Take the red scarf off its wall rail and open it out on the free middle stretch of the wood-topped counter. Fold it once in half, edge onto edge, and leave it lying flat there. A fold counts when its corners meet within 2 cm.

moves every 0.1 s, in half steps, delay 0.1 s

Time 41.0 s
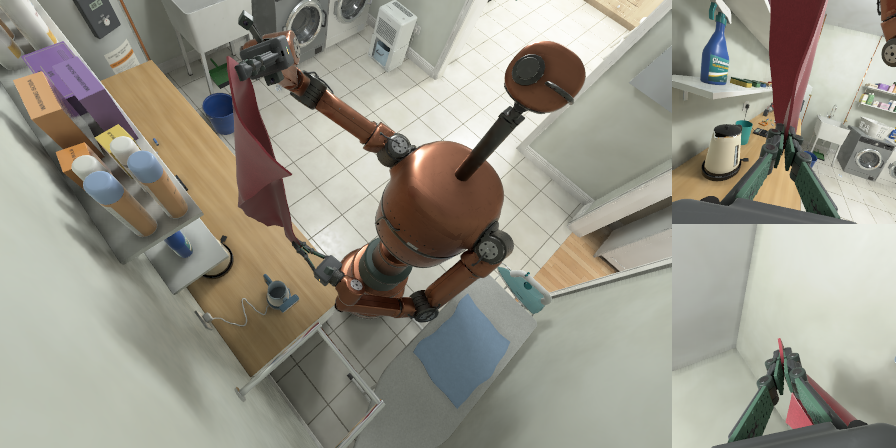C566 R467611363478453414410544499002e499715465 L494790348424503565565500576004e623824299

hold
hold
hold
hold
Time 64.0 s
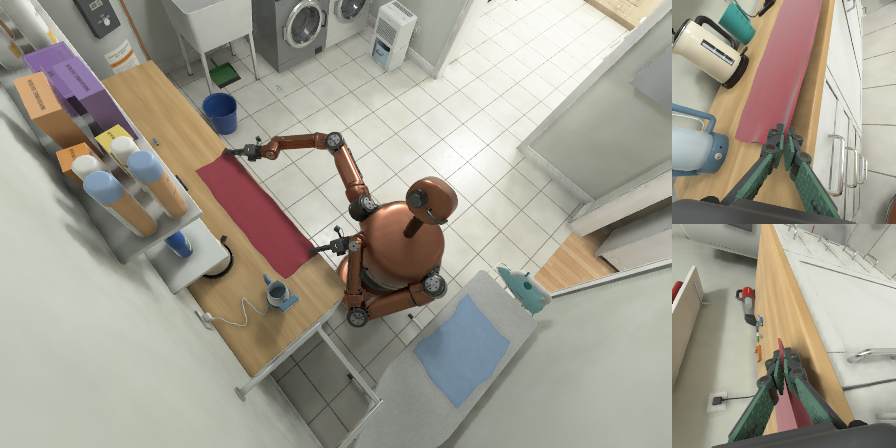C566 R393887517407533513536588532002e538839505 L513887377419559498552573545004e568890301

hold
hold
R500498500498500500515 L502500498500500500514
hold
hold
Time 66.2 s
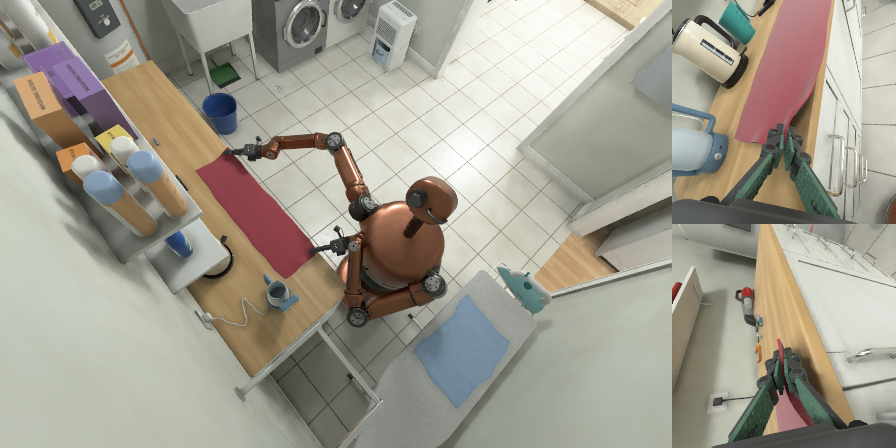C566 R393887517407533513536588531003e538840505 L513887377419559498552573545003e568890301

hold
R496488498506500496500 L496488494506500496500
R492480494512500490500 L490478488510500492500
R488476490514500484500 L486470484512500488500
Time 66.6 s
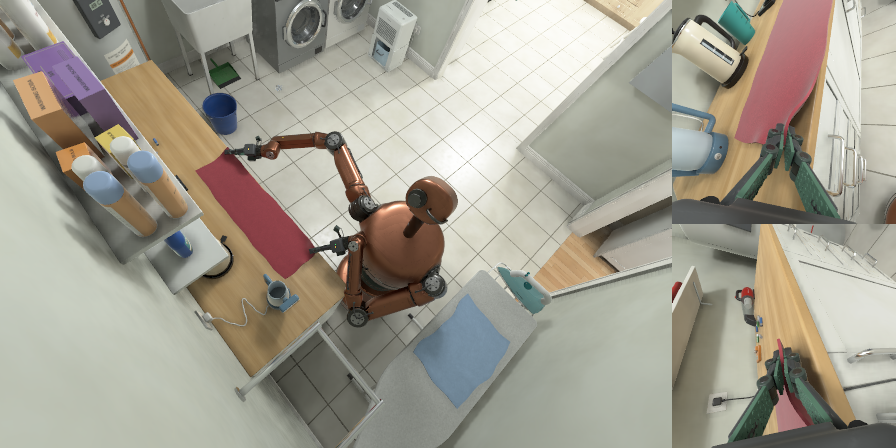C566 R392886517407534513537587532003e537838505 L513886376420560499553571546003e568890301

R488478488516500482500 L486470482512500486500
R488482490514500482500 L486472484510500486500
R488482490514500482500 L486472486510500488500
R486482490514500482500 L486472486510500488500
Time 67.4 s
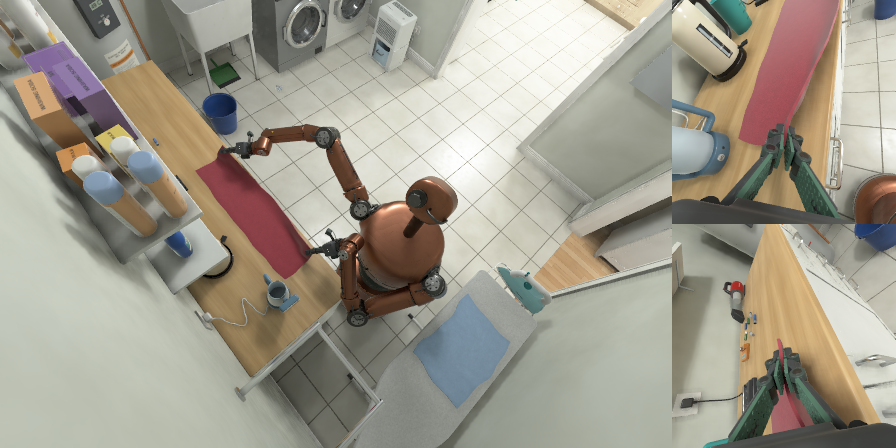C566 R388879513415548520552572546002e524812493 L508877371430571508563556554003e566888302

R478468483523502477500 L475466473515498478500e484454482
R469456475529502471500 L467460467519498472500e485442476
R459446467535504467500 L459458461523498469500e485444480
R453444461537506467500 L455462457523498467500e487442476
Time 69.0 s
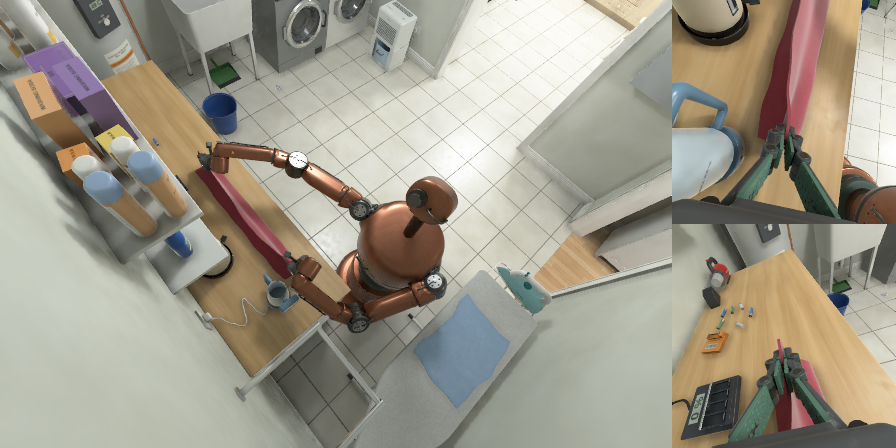C566 R365867494444561557576509565002e488832465 L487868352470590531576502565003e561864292

hold
hold
hold
hold
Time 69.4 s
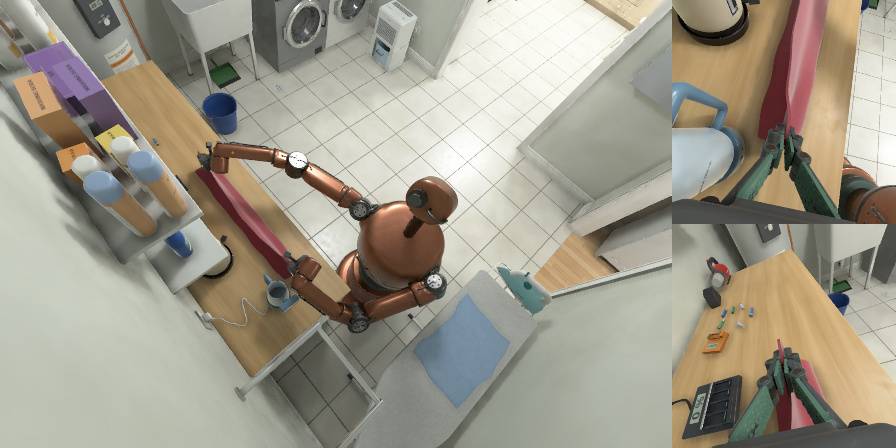C566 R365867494444561557576509565002e488832465 L487868352470590531576502565003e561864292

hold
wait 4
R498506498502500498500 L500506498500500498500
R496514494504500496500 L500514498
R490524490508500492500 L498526498
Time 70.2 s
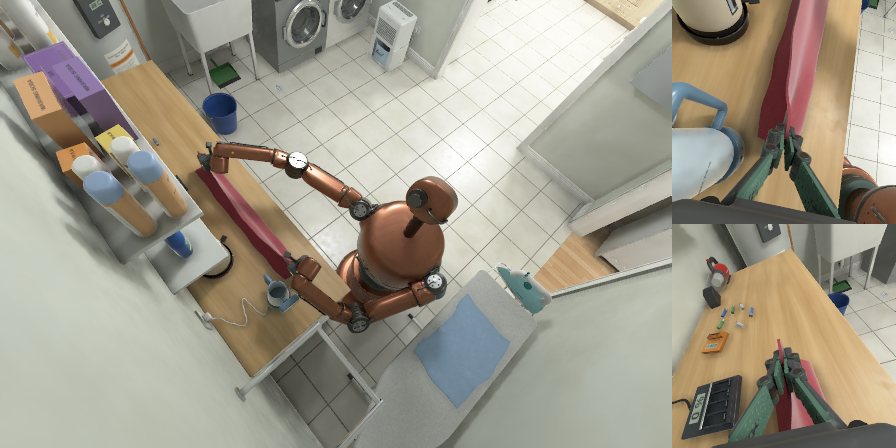C566 R364867493444561557576509565002e488832465 L487868352471590531576502565003e561864292

R486532486512500490500 L498532496502500498500
R486538486514500490500 L498538496
R488542488514500490500 L498540496502500496500
R494544494512500492500 L500542498
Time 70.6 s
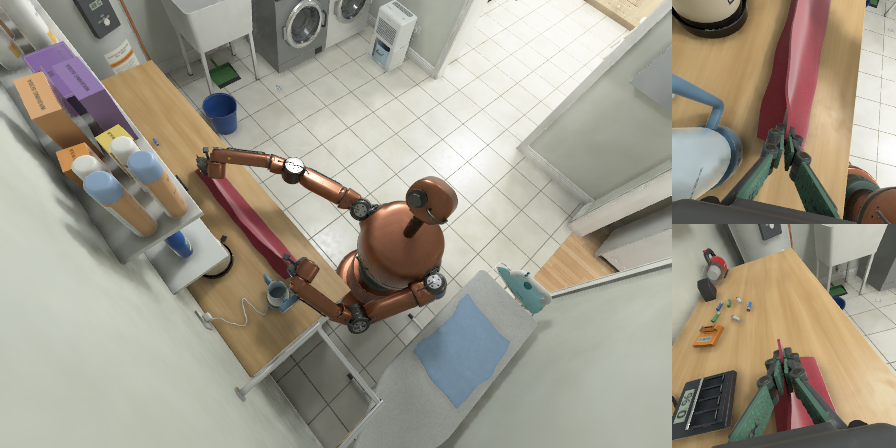C566 R362873491448560560576501565002e485835459 L486874351472590532576501565003e562867292

R500546500510500492500 L502544500
R506546506510500492500 L504544500
R510546506508500492500 L504540500
R510538506506500494500 L504534500
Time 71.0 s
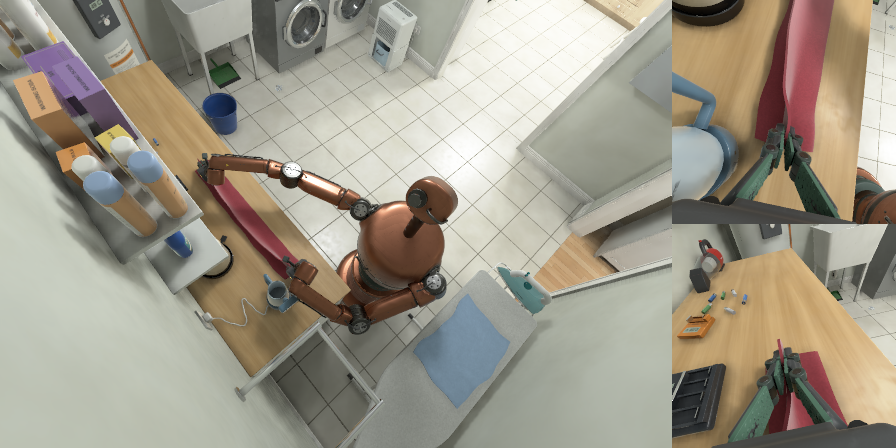C566 R362881491450559564576493565002e482839455 L486881351473591532576500565003e563872292

R508530504504500494500 L502528500
L502518500
hold
R500508500
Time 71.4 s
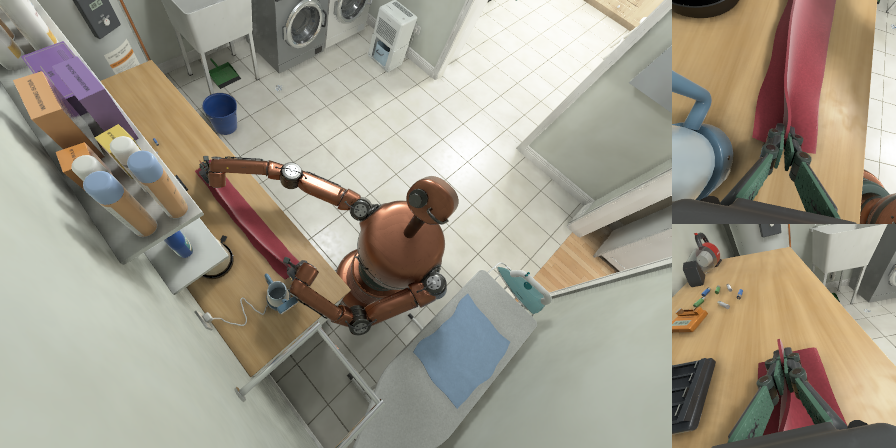C566 R363885492452558565575490565002e482841455 L487885351472590532576500565003e565875291

hold
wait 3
R500500500 L500500498
R500494500500500498510 L500496498500500498510
R500492500 L500492500
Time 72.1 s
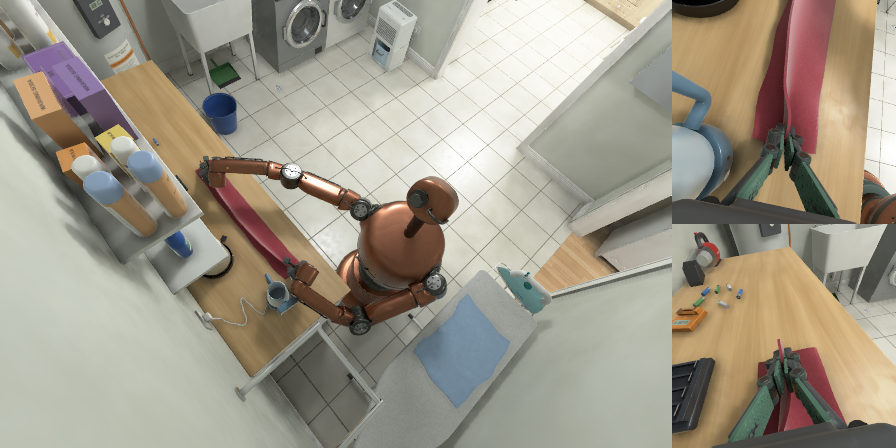C566 R363885492452558565575490565005e482841455 L487885351472590532576500565003e565875291

R500490500500500500515 L500492500500500498518
R502488500 L500490500500500500500
R502488500500500500515 L502490500500500500520
R502484496 L500484500
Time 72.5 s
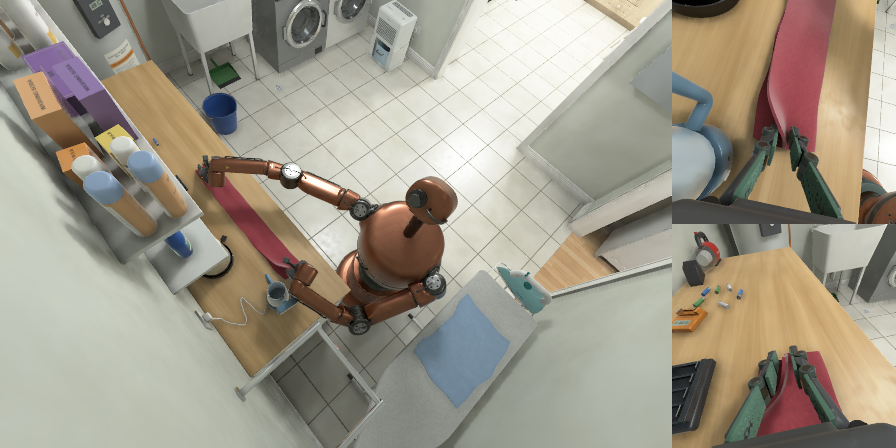C566 R363884492452559565575489565021e482840455 L486884351473591532576499565021e564874291

R502478494500500500513 L500478498500500500513
R504466488 L498464496
R506454486500500500503 L498454496500500500503
R508448482 L496446496
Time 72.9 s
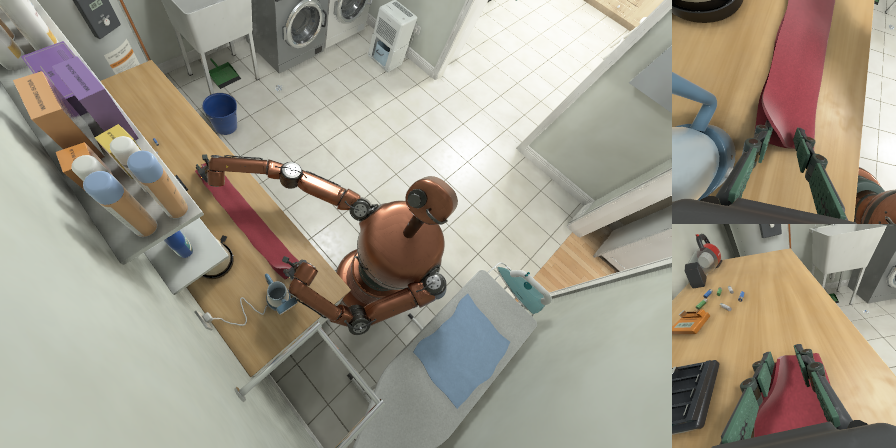C566 R363880491452559565575489565039e482838455 L486880351473591532576499565039e563870291

R511450478500500500492 L500444494500500502508e490468504
R525458465496500504500 L520436489498500510500e500480486
R545468449490500506485 L547430481495502520512e517484452
R562476438486500508500 L569426472495502528500e532492429
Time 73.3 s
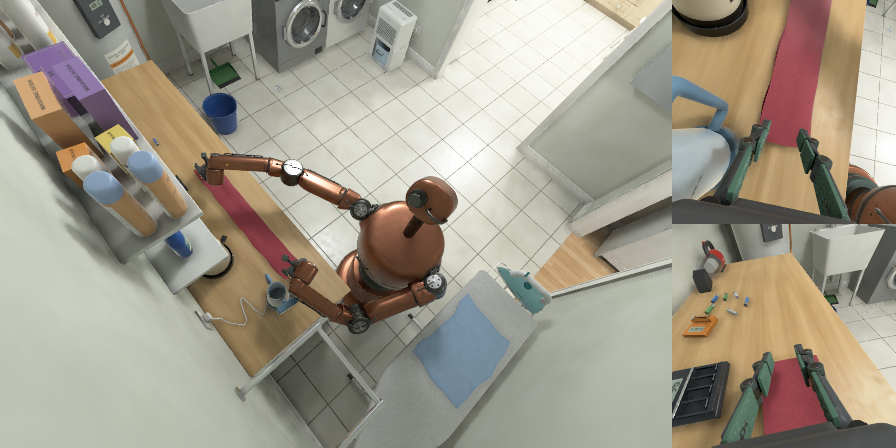C566 R365873487451559564575491565031e485834460 L487870350471590532576501565050e562866289

R570478432484500508491 L583432464497502530512e542494415
R570482428482500508500 L587444456497504530500
R568486428482500508489 L589454450499504528512e556508413
R568484430482502508500 L589462444499506528500e564518416
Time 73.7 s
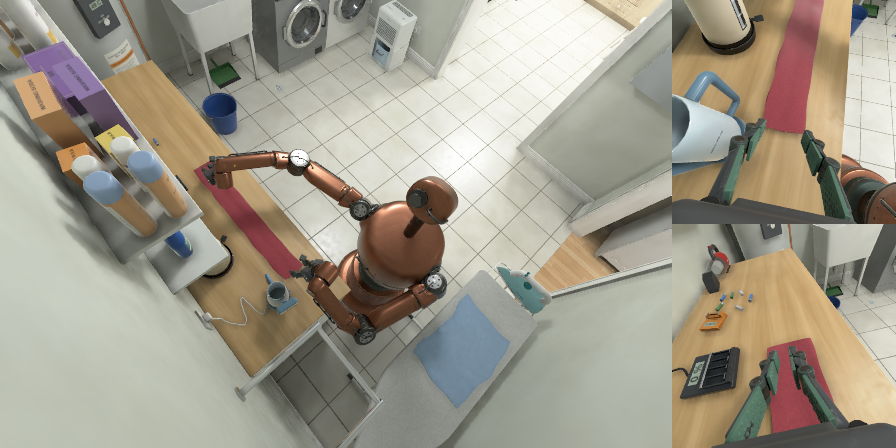C566 R375869477448561560575499566018e491829468 L498860345457585530575515564065e568865279

R570482430482502508492 L592466440499506528511
R570482430482500508500 L590472440499506528500
R566484432484500506492 L586476442499506526507
R556486439486500506500 L573480452499504522500
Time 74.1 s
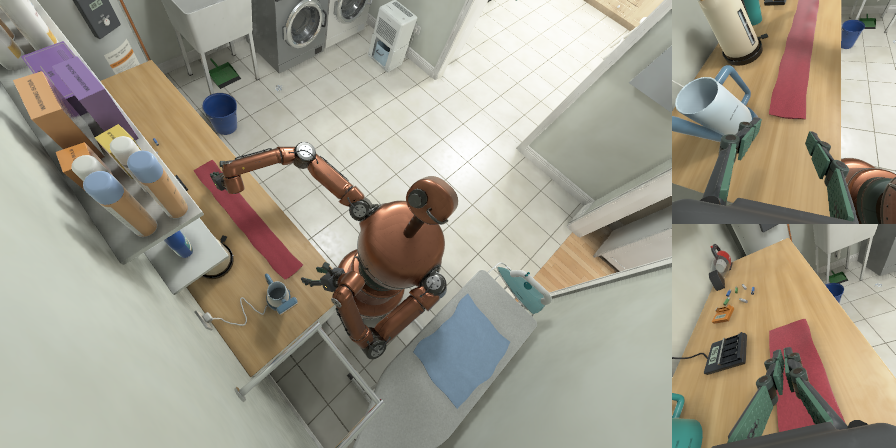C566 R386867465445564554575510565003e497823475 L513854335444576531573528562079e579869265

R543488451488502504500 L557484461500504516500
R527494471 L535490477500502510500
L516496488
R504498496498500500500
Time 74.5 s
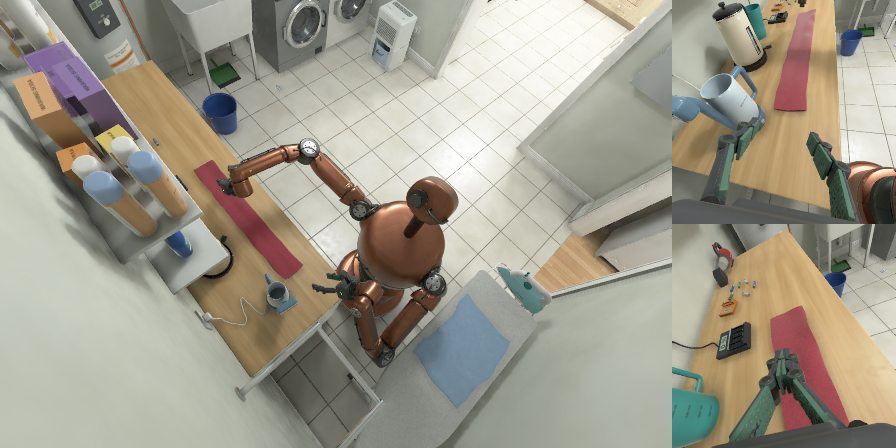C566 R394865456443566549575517564000e500820477 L524851328436569533570537561083e588874257

hold
R502498500
hold
R502506500
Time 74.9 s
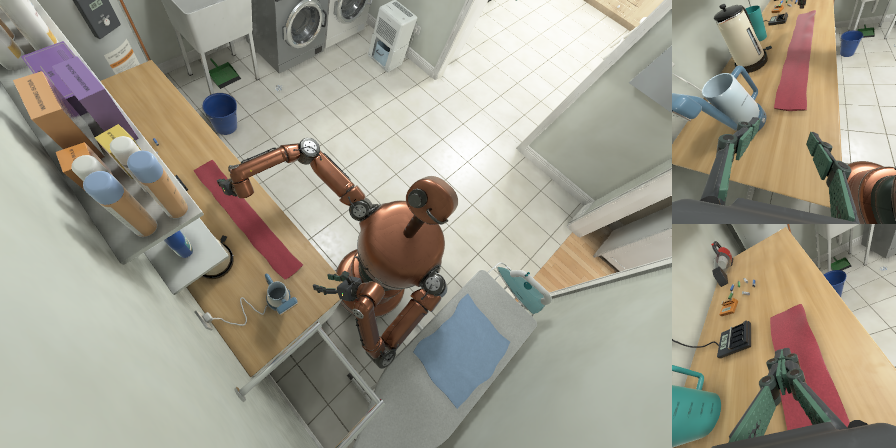C566 R395865456443566549575517564000e501820477 L524851328436569533570537560083e588874257

R502516500
R504532498502500502500
R504548496504500504500
R504560496506502506500
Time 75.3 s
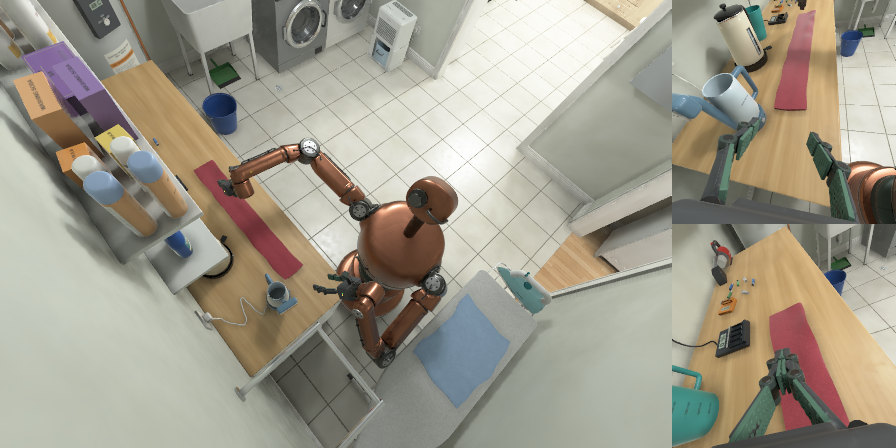C566 R395868456443566549575517564000e501820478 L524851328436569533571537560083e588874257

R504566498506502506500
R504562496506502504500
R504550496504500504500
R504536496
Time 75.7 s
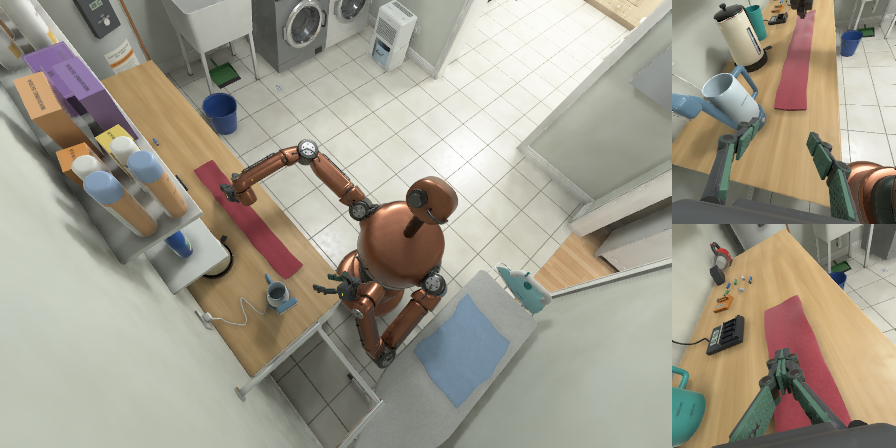C566 R395877455441562552575517564000e499822477 L524851328436569533571537560083e588874257

R502520500502500502500
hold
hold
hold
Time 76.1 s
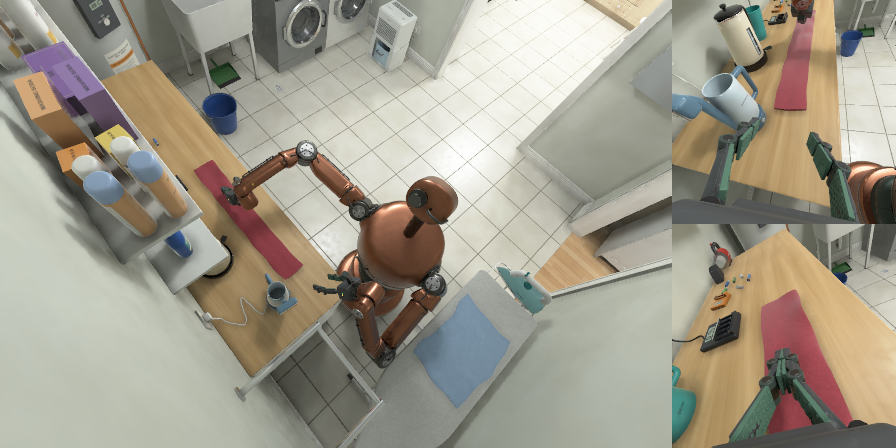C566 R395882455440561553575517564000e499824477 L524851328436569533571537560083e588874257

R502498500
hold
R502502500
R500508500
R500512500
R500514500
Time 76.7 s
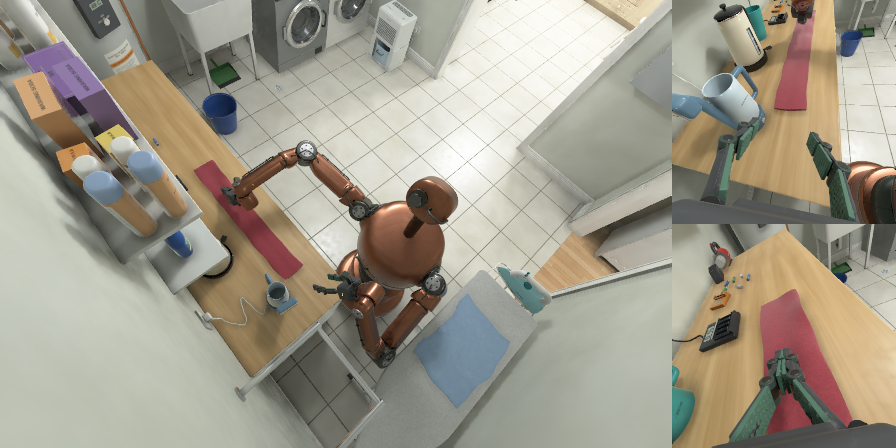C566 R395883455441561553575517564000e499824477 L524851328436569533571537560083e588874257

R502514500
R502514498
R502514498
R500514498
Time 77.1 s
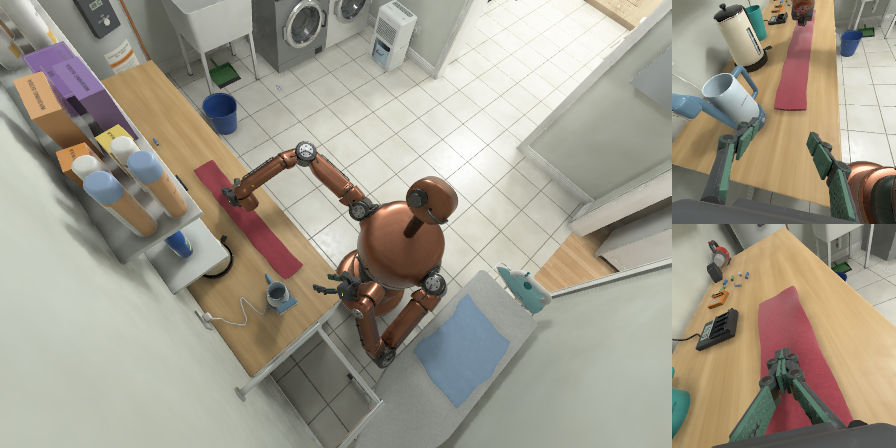C566 R396886455440561553575517564000e498825476 L524851328436569533571537560083e588874257

R500514500
R500514500
R502514500
R502514500
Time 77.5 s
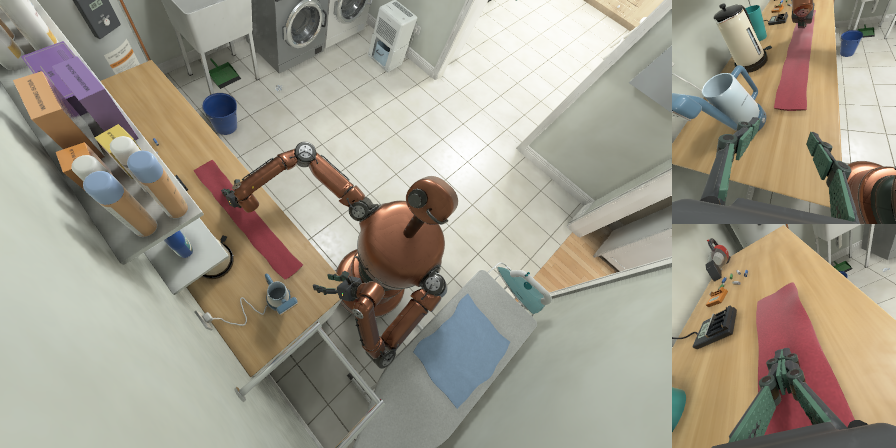C566 R395888455440561553575517564000e498825476 L524851328436569533571537560083e588874257

R502516500
R500498500
hold
hold
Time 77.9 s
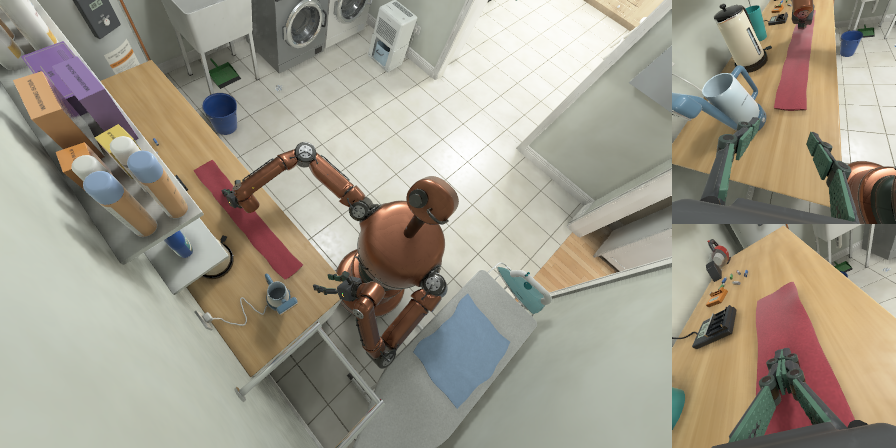C566 R395888455440560553574518564000e498826476 L524851328436569533571537560083e588874257

hold
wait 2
R500502502
R494500510
R483502522
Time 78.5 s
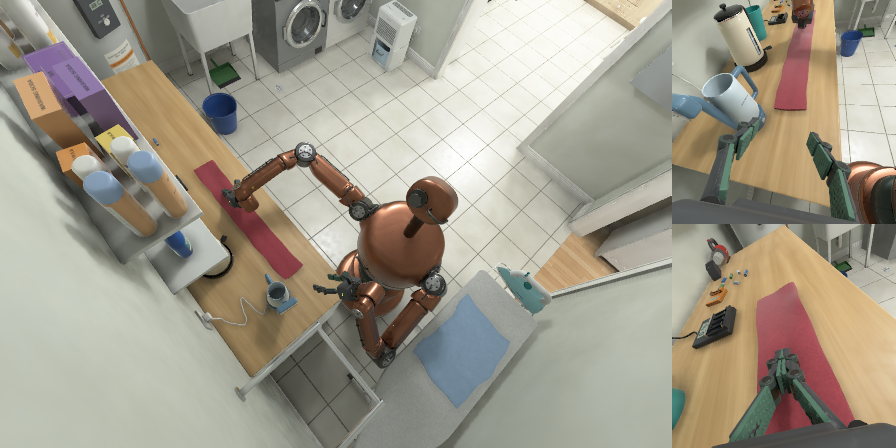C566 R395888455440561553575517564000e498826476 L524851328436569533571537560083e588874257

R471502537
R461502549
R455502555
R452502557
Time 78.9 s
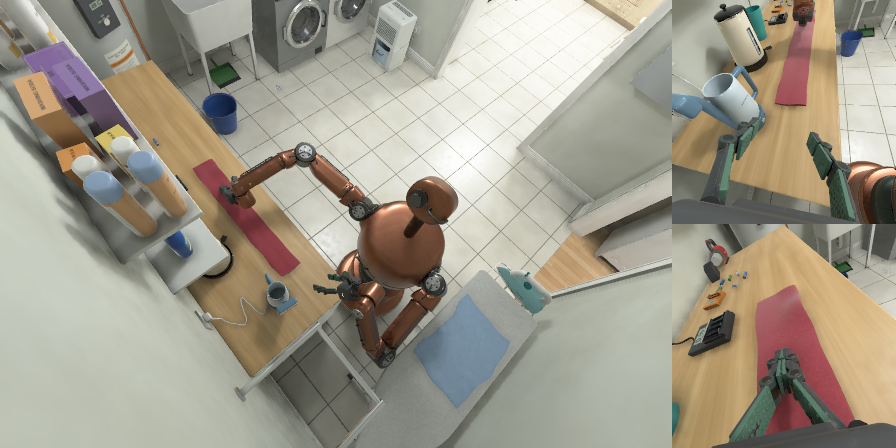C566 R390888462441561553575517564000e497826476 L524851328436569533570537560083e588874257

R450502559
R450502559
R452502561
R452502559
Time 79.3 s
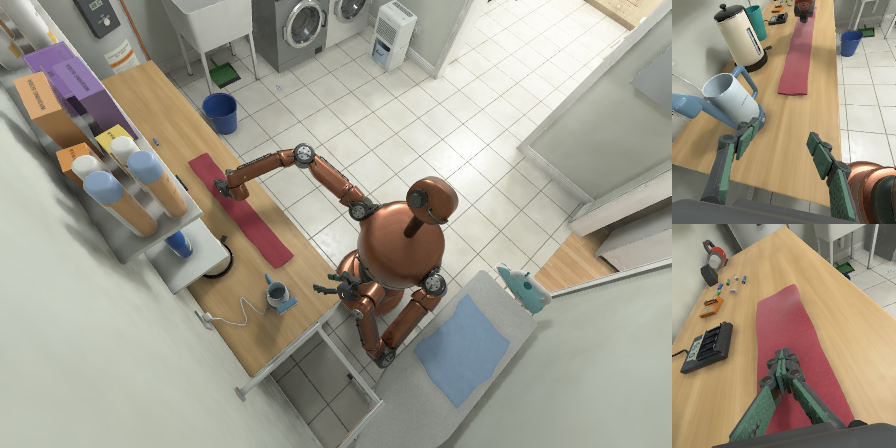C566 R383888470441561553575517564000e497828476 L524851328436569533570537560083e588874257

R452502559
R450502559
R450502559
R450502559
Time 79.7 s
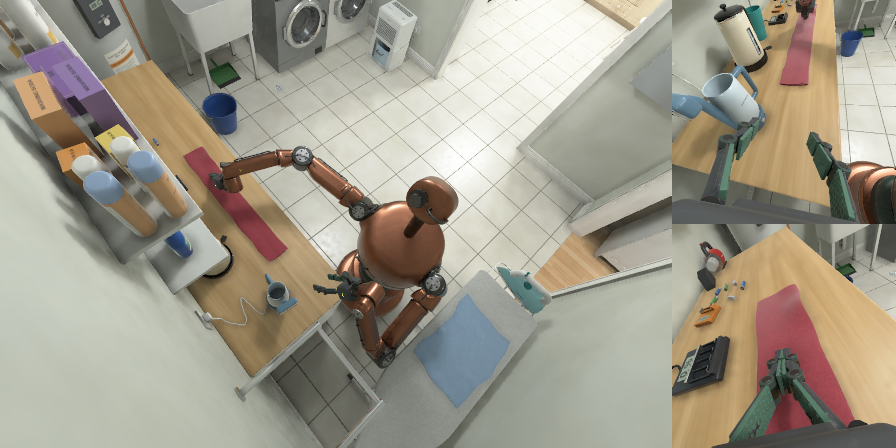C566 R375888480441561553575517564000e495831474 L524851328436569533570537560083e588874257

R452500559
R450502559
R450502559
R452502557
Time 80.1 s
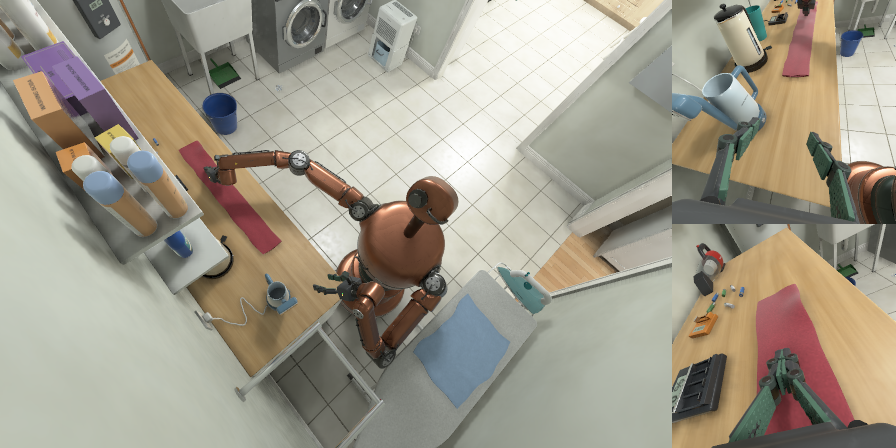C566 R367888490441561553575517564000e491835471 L524851328436569533570537560083e588874257

R461502549
R469500537500500502500
R481500524
hold
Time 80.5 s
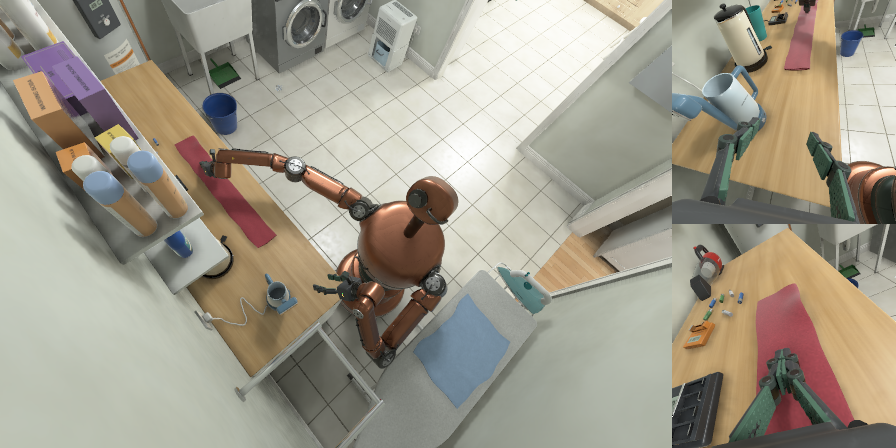C566 R360888497441561552575517564000e487840464 L524851328436569532570537560083e588874257

hold
hold
hold
R500486500
R502470498
